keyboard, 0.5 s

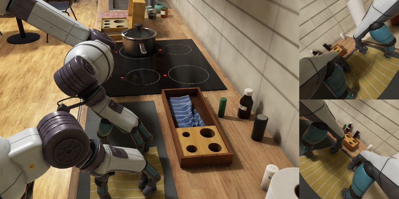R -58 551 452, 1 100 0, 93 -1 37, 72, tips 21 11 153, 30 102 155, 6 105 154. L -77 551 596, 0 100 0, -99 0 14, 73, tips 21 -12 153, 30 -102 155, 6 -109 154. Base. Camera 1483, 0 53 85, 100 0 0

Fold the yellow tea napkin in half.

R> x53 thumb 3 35 -6 index 0 -24 -4 middle 0 -12 -3 L> x62 thumb 2 -39 -8 index -1 28 -5 middle 0 21 -2
